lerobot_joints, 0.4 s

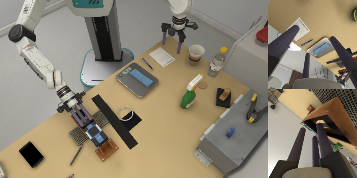R joints 68 17 108 68 52 39 -95, 849 91 112, 61 59 -53, -38 -37 -85, 40. L joints 155 0 -45 117 39 -55 63, 421 521 208, 0 0 -100, 95 31 0, 100. Torso joints 654. Camera 1229 370 980, -55 -6 -83, -6 100 -3
{"right_j1.pos": 67.6, "right_j2.pos": 17.0, "right_j3.pos": 108.3, "right_j4.pos": 67.9, "right_j5.pos": 51.8, "right_j6.pos": 39.2, "right_j7.pos": -95.3, "right_grip.pos": 34, "left_j1.pos": 154.9, "left_j2.pos": -0.1, "left_j3.pos": -45.0, "left_j4.pos": 117.3, "left_j5.pos": 38.9, "left_j6.pos": -54.5, "left_j7.pos": 63.0, "left_grip.pos": 86, "t1.pos": 654.4}

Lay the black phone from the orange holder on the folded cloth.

{"right_j1.pos": 68.5, "right_j2.pos": 17.7, "right_j3.pos": 108.1, "right_j4.pos": 69.2, "right_j5.pos": 51.6, "right_j6.pos": 40.2, "right_j7.pos": -94.6, "right_grip.pos": 35, "left_j1.pos": 154.8, "left_j2.pos": -0.1, "left_j3.pos": -45.0, "left_j4.pos": 117.3, "left_j5.pos": 38.9, "left_j6.pos": -54.6, "left_j7.pos": 63.0, "left_grip.pos": 86, "t1.pos": 654.3}
